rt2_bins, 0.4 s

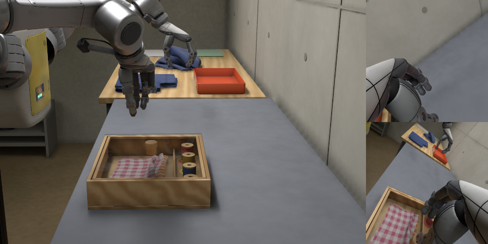R 420 -297 187, 3 6 -100, 26 96 7, 36, tips 14 25 134, 25 76 135, 7 77 135, -11 43 71. L 528 308 183, 0 0 -100, -100 -1 0, 45, tips 14 -20 134, 24 -82 135, 7 -81 135, -11 -81 131. Base. Camera 507 -1429 480, 2 96 -28, 100 -2 0

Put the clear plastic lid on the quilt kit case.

1 128 128 128 128 128 128 167 128 128 128 128 128 128 128 128 128 128 128 128 128 128 128 128 128 128 143 128 128 128 128 128 128 128 128 128 128 128 128 128 128 128
